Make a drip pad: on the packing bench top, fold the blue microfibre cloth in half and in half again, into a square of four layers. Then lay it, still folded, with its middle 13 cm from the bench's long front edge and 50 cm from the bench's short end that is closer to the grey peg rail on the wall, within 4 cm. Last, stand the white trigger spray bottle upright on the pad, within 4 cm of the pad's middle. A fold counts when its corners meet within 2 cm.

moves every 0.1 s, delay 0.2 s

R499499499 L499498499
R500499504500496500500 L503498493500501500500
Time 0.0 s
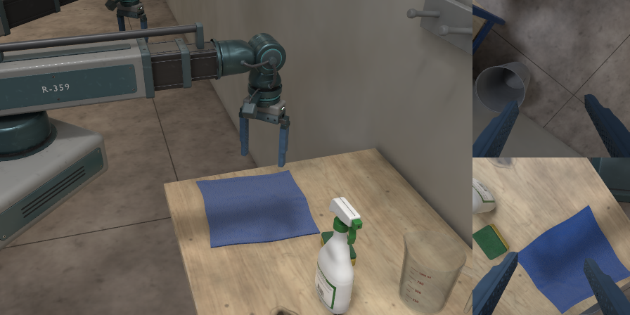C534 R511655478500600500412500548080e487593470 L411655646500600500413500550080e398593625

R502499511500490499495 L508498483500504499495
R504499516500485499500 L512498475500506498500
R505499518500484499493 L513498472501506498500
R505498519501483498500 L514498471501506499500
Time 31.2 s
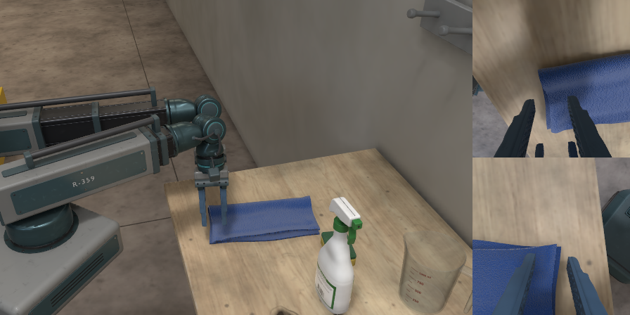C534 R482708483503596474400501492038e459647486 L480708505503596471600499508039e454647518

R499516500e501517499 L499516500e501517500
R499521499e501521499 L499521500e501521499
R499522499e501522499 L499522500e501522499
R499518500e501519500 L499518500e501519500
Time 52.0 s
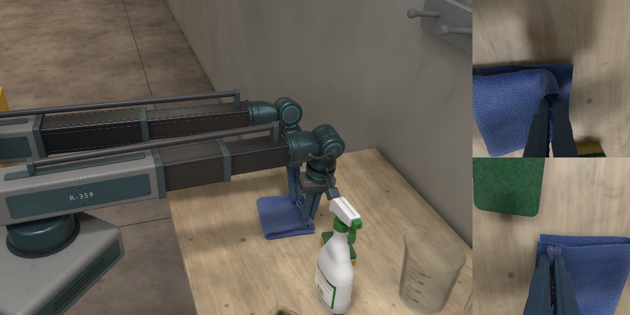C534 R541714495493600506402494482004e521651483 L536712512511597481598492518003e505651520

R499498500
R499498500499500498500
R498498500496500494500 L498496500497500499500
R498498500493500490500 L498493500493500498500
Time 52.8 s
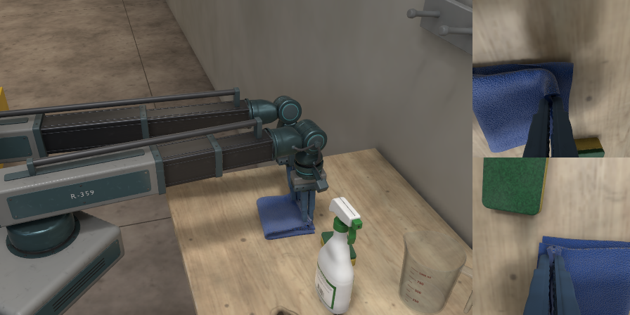C534 R541713495510599495402509482004e510651489 L536711512513595471598492519003e503651526

R495487499490500486500 L495488500490501497500
R494485499490500485500 L494487499490500498500
R493483499490500485500 L493486498489500498500
R491481499490500486500 L491484498489500498500
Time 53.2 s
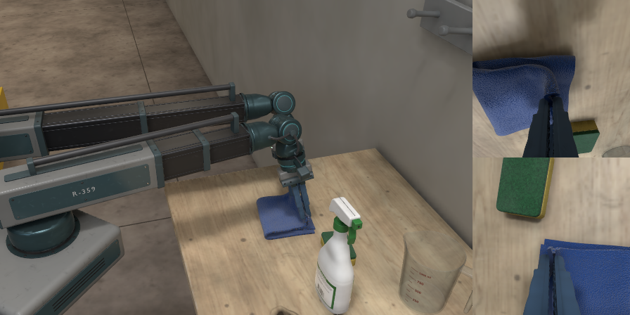C534 R540710494530593480406526480004e497651496 L535707511517589457598491519003e499651534

R487478498490500486500 L487483498488500498500
R483476497490500485500 L483481497488501497500
R475475496490500486500 L475480496487501497500
R467476495491500488500 L467479494487500498500
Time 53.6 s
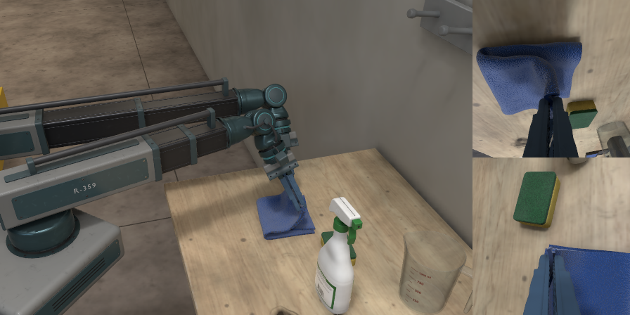C534 R535702494549581467413542475004e481651501 L530701510520579442597491521003e493651541

R460482493494500491500 L459484493491500499500
R456490492497500496500 L455491493496501501500
R461502493501500502500 L461502493502501503500
R470511495505500506500 L471510495506501503500
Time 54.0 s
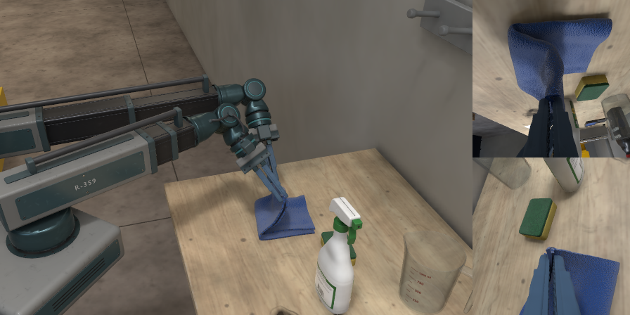C534 R521694491561568459420552470004e461651500 L515694508521569431597492522003e476651543

R484509498 L484508497505501502500
hold
L499499500501500501500
R499499500500500500500
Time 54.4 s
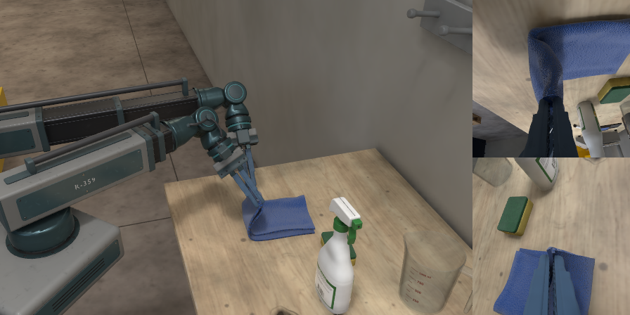C534 R510697489557573462418549472004e456651496 L505697506518573434598494520003e470651540

hold
R499498499500500500500
hold
hold
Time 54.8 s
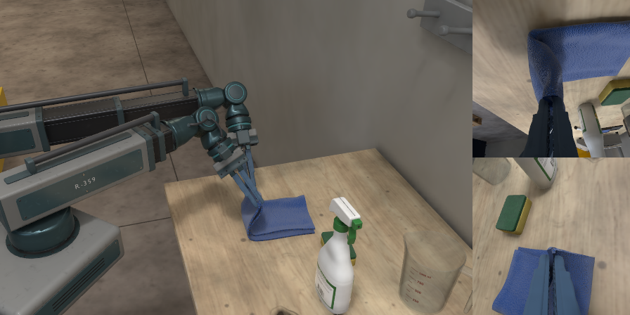C534 R510697489556573462417549472004e456651496 L505697506518574435598494520003e470651539

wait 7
R514502502502500502500 L514502502502500501500
R530506505505499503500 L530506504505500502500
R539508506506499503500 L539508506506501503500
R539507506506499503500 L539507507506501503500
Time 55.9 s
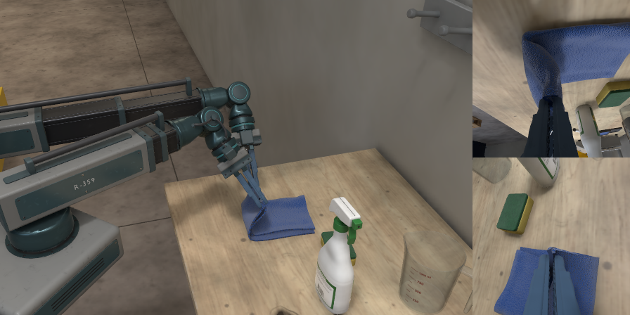C534 R517699490554576465416547473004e464651497 L512699507517576437598495520003e478651539

R536510505507499506500 L536510506509500503500
R530514504509499510500 L530514504513500503500
R522515503510499511500 L521514503514500503500
R514514502510500512500 L514512502514500503500
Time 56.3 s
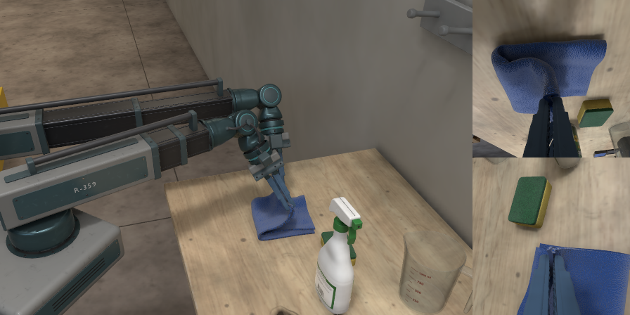C534 R533704493547585474412541477004e483651496 L528704510512585448598497518003e496651537

R508513501509500513500 L508510502513500502500
R504511500509500513500 L505508501511500502500
R502509500509500513500 L503506500510499502500
R501506500508500513500 L501504500509500502500
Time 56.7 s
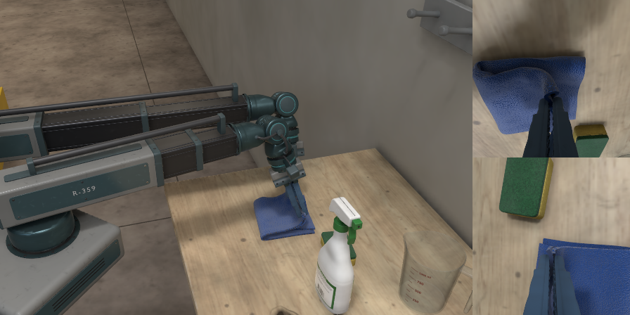C534 R538711494529595487406527481004e497651491 L533710511508593465598498518003e503651528

R501504500507500513500 L500503500509500502500
R500502500506500511500 L500502500508500501500
R499500499504500507500
L499499500501500501500
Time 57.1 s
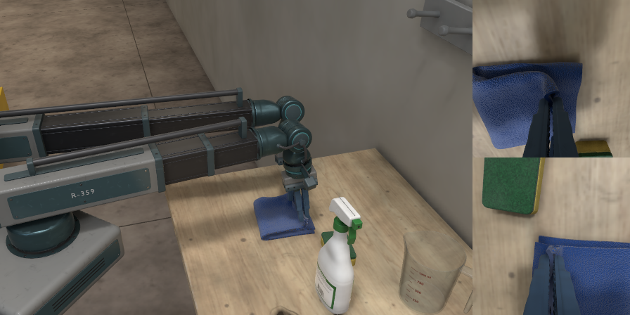C534 R540713494511599498402511483004e509651486 L534712511506597477598498518003e505651522

R499498500
L499498500500500500500
hold
hold
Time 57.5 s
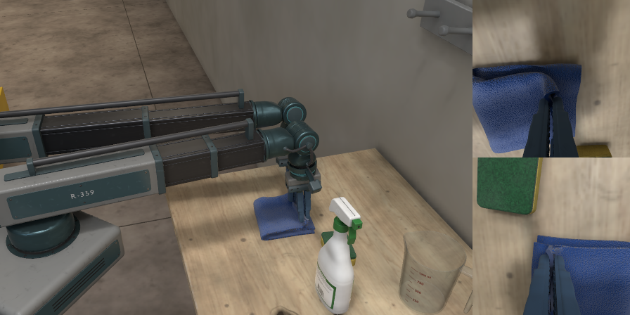C534 R539714495509600499402509483004e510651486 L534712511506597478598498518003e506651521

L500498500
R500498500500500500520 L502498500500500500521
hold
R500498499
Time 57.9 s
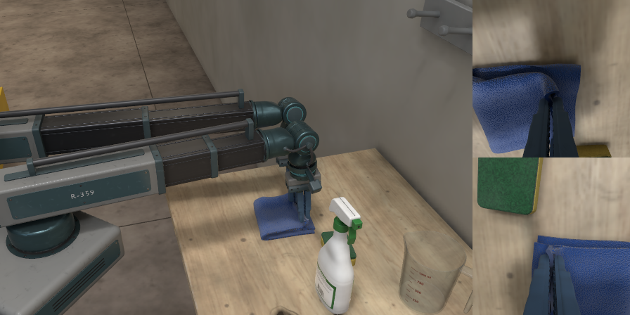C534 R540714495509600499402509483004e510651486 L535712511506597478598498518003e507651521

hold
hold
hold
hold
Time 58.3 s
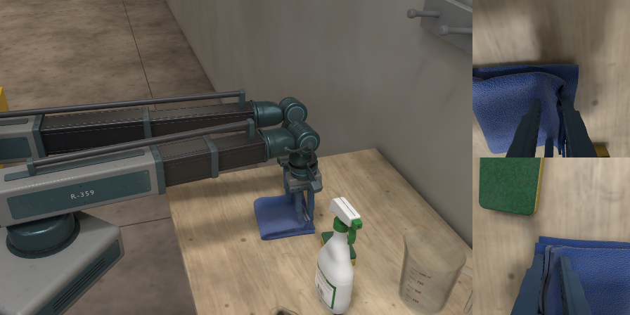C534 R540714494509600499402509483024e511651486 L535712511506597478598498518024e507651521

hold
R499495500 L499495500
R499488500e500491500 L499488500e501491499
R498480500e500483500 L499481500e501483499
R498476500e500479500 L498476499e501479500
R499477500e501480500 L498477499e501480499
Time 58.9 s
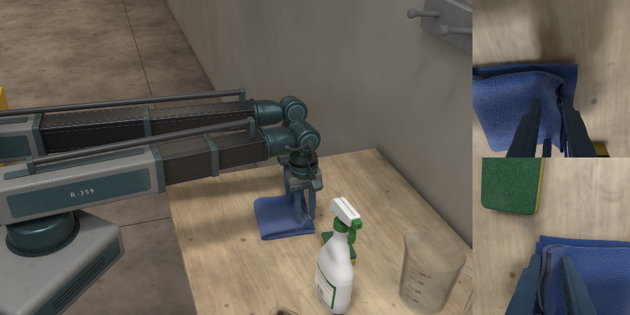C534 R540711495509600499402509483024e511647486 L535710511506597478598498518024e507647521

R499484500e501486500 L499484500e501486499
hold
R499498499 L499498500
hold
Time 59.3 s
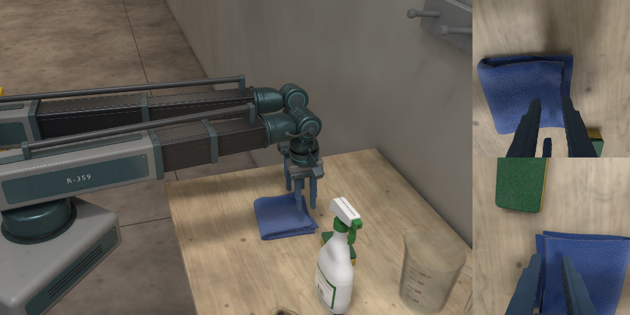C534 R540703495509600499402509483024e511641486 L535702511506597478598498518024e507641521

hold
R497497501501506500508 L492496510500500495500
R495497502501513501518 L486495522499499491500
R494498503501516501500 L482493528499498489500
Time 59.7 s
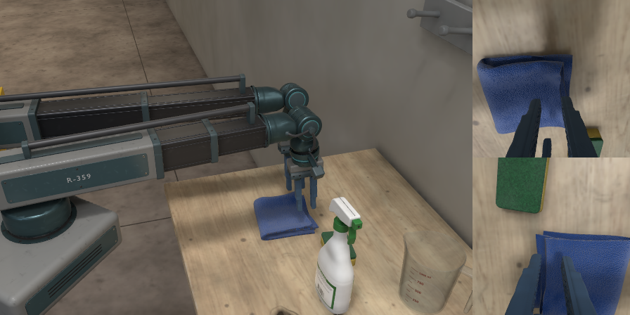C534 R540704495509600499402509484024e511641486 L535702512506597478598497518024e504641523

R495498503502517501521 L483493528499499488500
R495498503502518502500 L483491529499499487500
R495498503502518502510 L482490529498498487500
R495498503501518502500 L482489530498498488500
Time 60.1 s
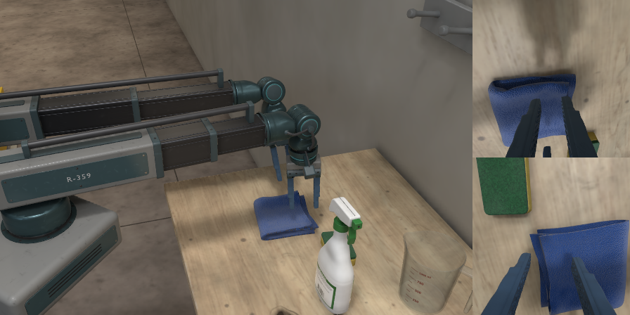C534 R538704496507600499401507509052e511641487 L528700524523594477596481519024e487641534

R494498503501518502509 L482488530499499487500
R494498503501518501500 L482487529499499487500
R495498502501518501509 L482486528498499488500
R495498502501516502500 L484485527498499489500
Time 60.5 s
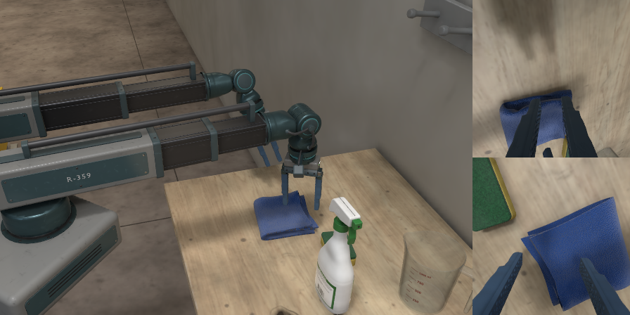C534 R536704497503600499407503536071e511641488 L520696537541588476590463522024e468641546

R496498503501514502500 L486486525499498490500
R497498502500509501500 L490491514500499494500
R498498500 L496495504
L499498500500500499500
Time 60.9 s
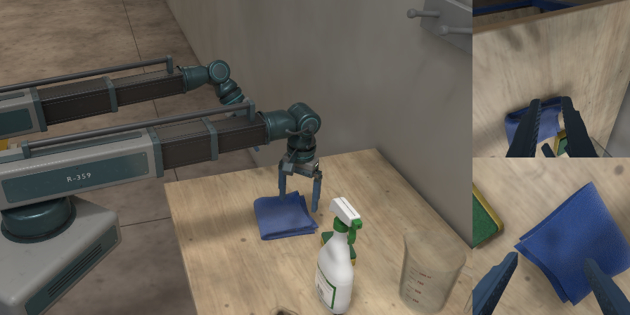C534 R535704498501600500418501557080e511641489 L514691548555580475583450525024e456641554

hold
hold
R498503499e499505500 L498503499e500505500
R498511499e499513500 L499512499e501513500
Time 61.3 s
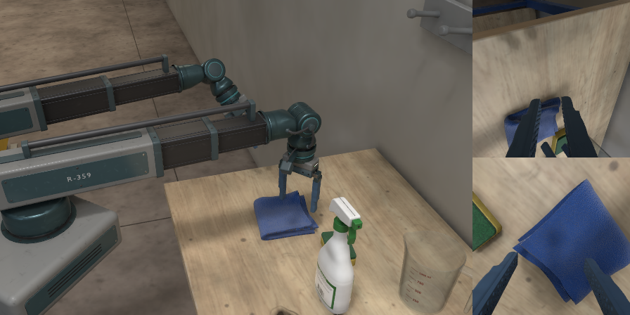C534 R535704498501600500418501558080e511641489 L514691549556579475583450525024e456641554

R499520500e500520500 L499520499e502520499
R499524500e500522500 L499524500e503522499
R499525500e499522500 L498524500e502522499
R498522500e499521500 L498521499e501521500
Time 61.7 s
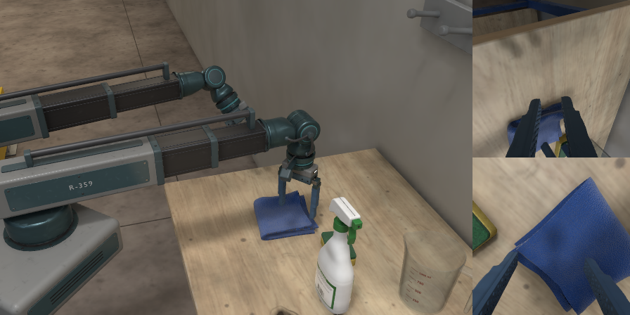C534 R535711498501600500418501558080e511648489 L514699548555580475583450524024e456648554

R498517500e499519500 L498516499e499519500
hold
hold
hold
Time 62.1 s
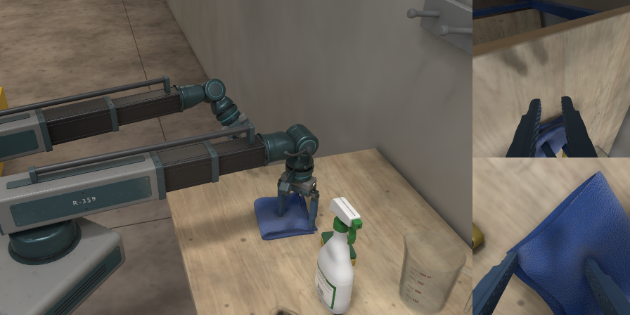C534 R535719498500600500418500558080e512656489 L513705548556579475583449525024e456656554

R499499499
hold
R498499498
R493499488
R487499476 L500499500
R483499468
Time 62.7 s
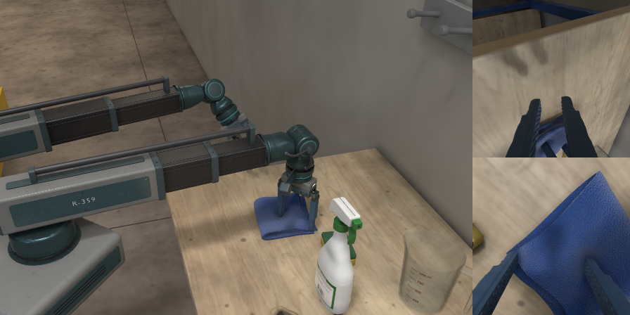C534 R534719498500600501418500558080e511656487 L513705548556579475583449525024e456656554

R482499464
R482499462
R482499460
R483499459
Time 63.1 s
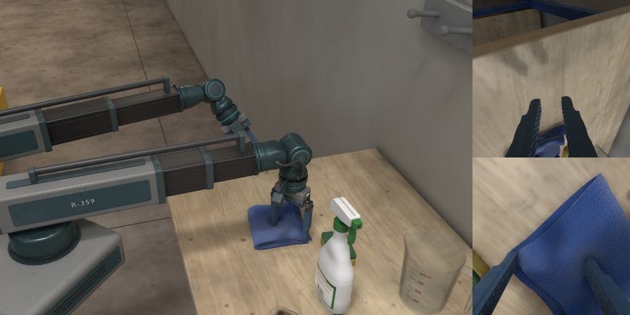C534 R528719485500600501418500558080e503656475 L514705548556579475583449525024e456656554

R484499459
R485499458
R485499457
R487499456
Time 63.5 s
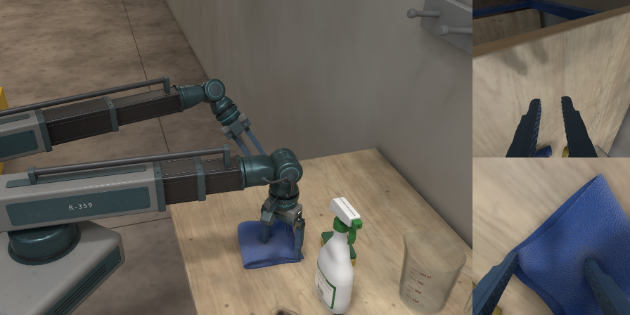C534 R522719469500600501418500558080e496656461 L514705548556579475583449525024e456656554

R488499456
R490499456
R492499457
R494499458
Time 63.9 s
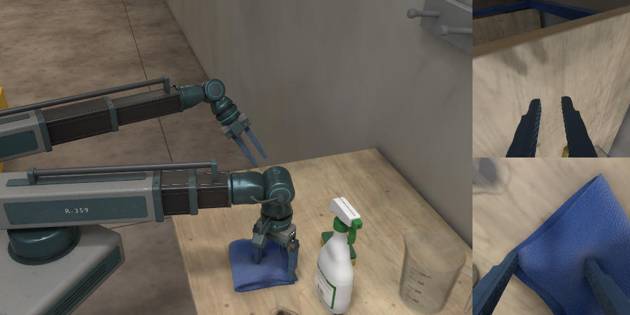C534 R517719451500600501418499558080e492656446 L514705548556579475583449525024e456656554

R496499459
R498499462
R499499467
R499499479
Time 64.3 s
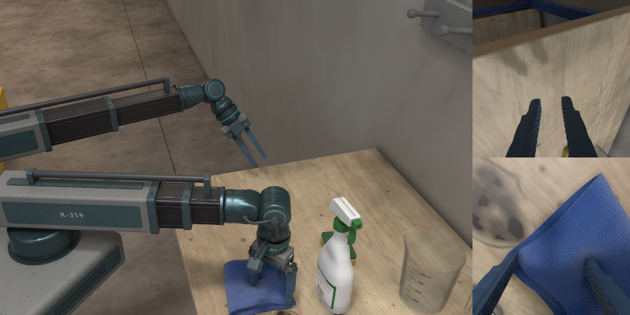C534 R515718434500600501418499558080e490656434 L514705548556579475583449525024e456656554

hold
R500499496
hold
hold
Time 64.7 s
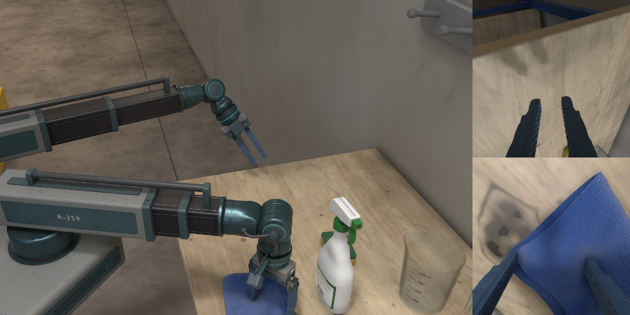C534 R515718428500600501418500558080e490656430 L514705548556579475583449525024e456656554

R500496497e498497501 L499496499e500497500
R500491497e498492501 L499491499e500492500
R500489498e498490501 L499489500e500490500
L499493500
hold
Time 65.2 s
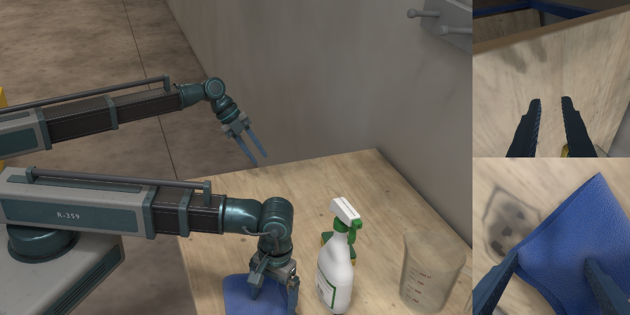C534 R516716427500600500418500558080e490653430 L514703548556579475583449525024e456653554

hold
R501498503497506498497
R503497506494512497500
R504497507493514497496
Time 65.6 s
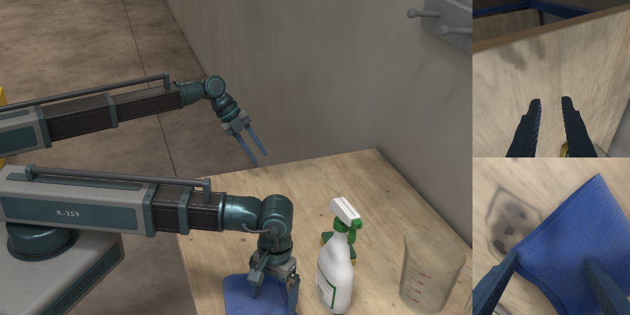C534 R516716428502600498420502560080e490653432 L514703548556579475583450525024e456653554

R505496507492515496504
R506496507492516495500
R506495508493516494497
R506494508493516494500
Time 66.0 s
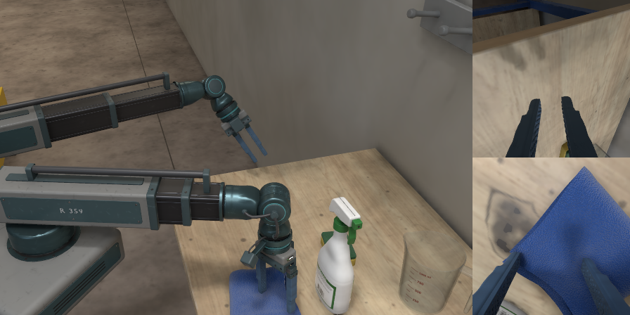C534 R518715431506599486437515576074e490653440 L514703548556579475583450525024e456653554

R505494508493516494500
R505493508493516493500
R506492508493515493500
R506492508493515492500
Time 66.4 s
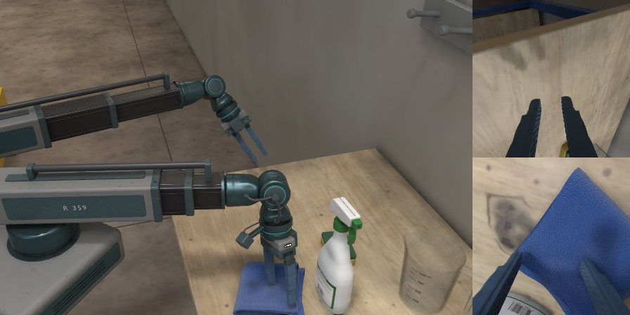C534 R521713435510596473459529587071e490653450 L514703548556579475583450525024e456653554

R506491508494515492497
R506491507494515491500
R506490507494515491495
R506489508494515490500
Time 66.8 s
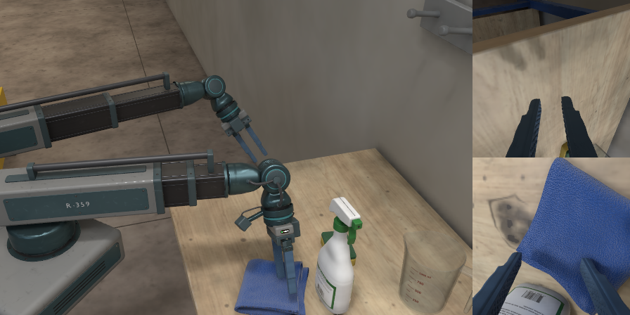C534 R524710438514591461484541590071e491653458 L514703548556579475583450525024e456653554

R506489508494514490497
R505488508494514490500
R506488508494514489500
R506487507495513488500
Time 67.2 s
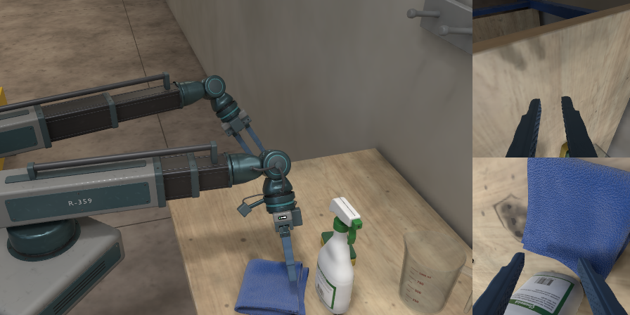C534 R527706442517584449511550586064e492653467 L514703548556579475583450525024e456653554

R506487507495513488497
R506486508495513488500
R507486508495512488500
R506485508495512487500
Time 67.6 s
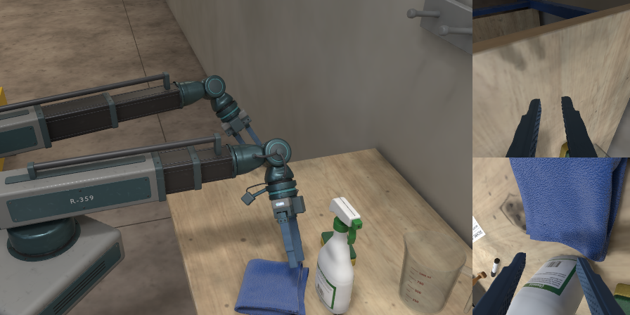C534 R531701446521576439537552577061e494653476 L514703548556579475583450525024e456653554

R506485507495512486496
R506484507495511486500
R506484507495511486500
R506483508495510485500
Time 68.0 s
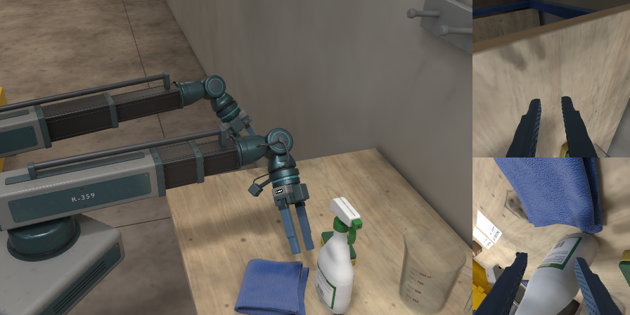C534 R534695449524567430560547565057e496653483 L514703548556579475583450525024e456653554

R506483507495510485496
R506483507496510485500
R507482507496509485500
R506481507495508485500
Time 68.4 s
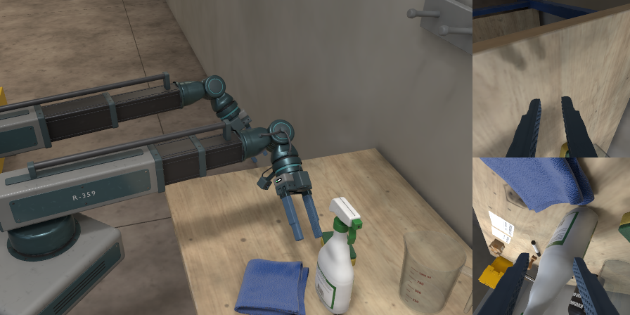C534 R537689453526557422579534551053e499653491 L514703548556579475583450525024e456653554

R506481508496508484497
R506481507496508484500
R506482507496507484500
R505482507496506484500
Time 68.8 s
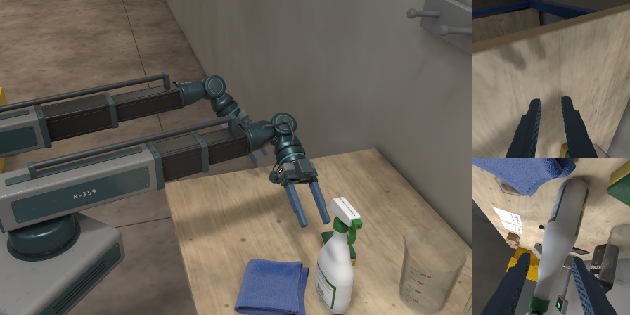C534 R541682456528545415591517538050e501653497 L514703548556579475583450525024e456653554

R504483506497505486500
R502489503498503492500
R500495500499501498497
R499497499500500500497
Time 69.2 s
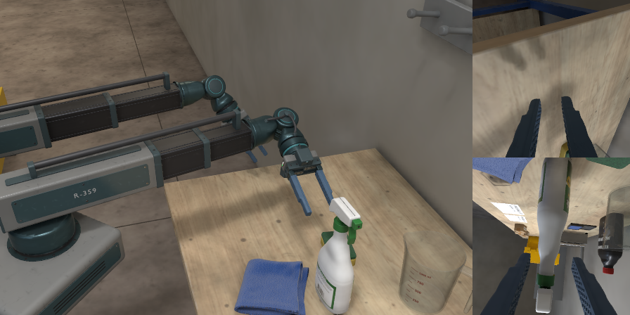C534 R543676459529536411595500531050e503653502 L514703548556579475583450525024e456653554

R499498500500500500497
R498498500
hold
hold
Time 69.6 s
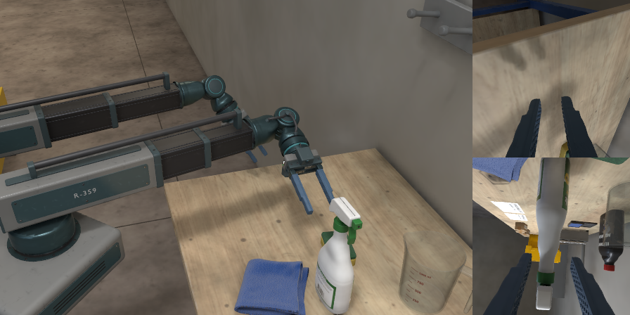C534 R543676459529536411595500531047e503653502 L514703548556579475583450525024e456653554

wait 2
R492511494506500502500
R484523488512500504500
R479528485515500504500
R479529485516500504500
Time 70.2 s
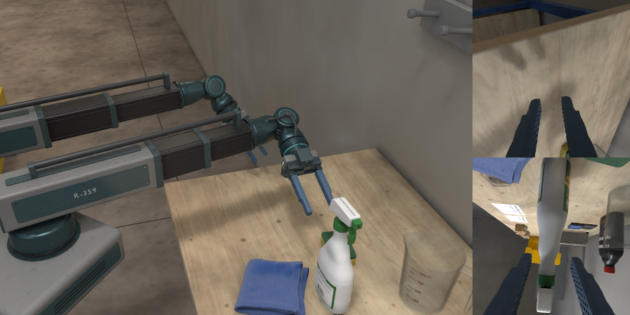C534 R541680457528542414595501531047e501653498 L514703548556579475583450525024e456653554

R479529485517500505500
R478529484517500505500
R478527484517500505500
R478525485517500505500
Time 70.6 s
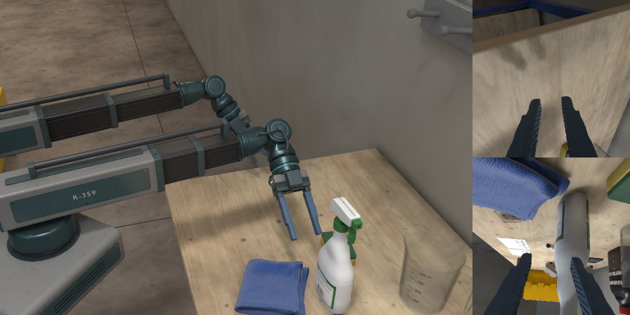C534 R533693450524563426595500531047e494653484 L514703548556579475583450525024e456653554

R478523485517500505500
R479521485516500505500
R480518486515500505500
R482514487514500505500
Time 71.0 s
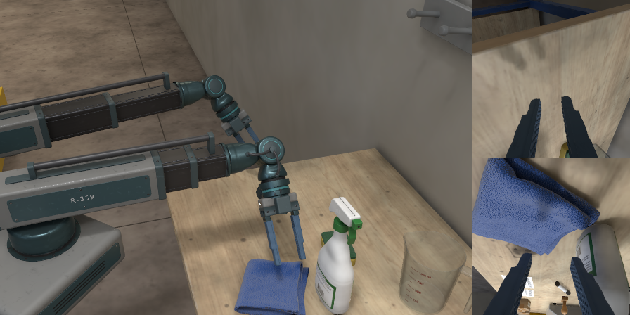C534 R524704444518581444595500531047e488653469 L514703548556579475583450525024e456653554

R488507492508500503500
hold
hold
hold
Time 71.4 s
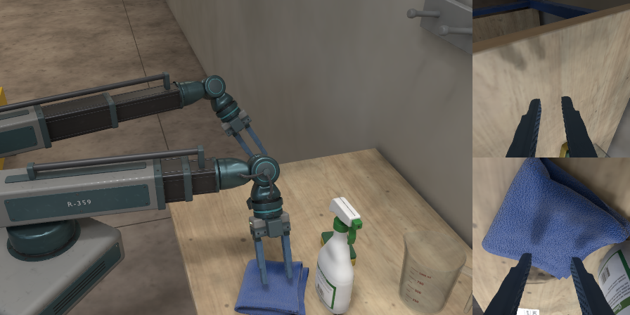C534 R518709439513590458595501531047e485653460 L514703548556579475583450525024e456653554

R499499499
R499504499e499505499 L499503500e500505500
R499511500e499513499 L499511500e500513500
R499517500e499518500 L499517500e500518500
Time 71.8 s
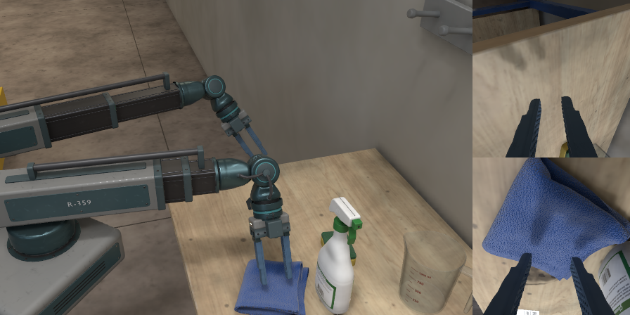C534 R518710439513590458595501531047e486654460 L514704548556579475583449525024e456654554

R498518500e499519499 L498518500e500519500
R498512500e499514499 L498512500e500514500
R498504500 L498504500
R499499500501500500500
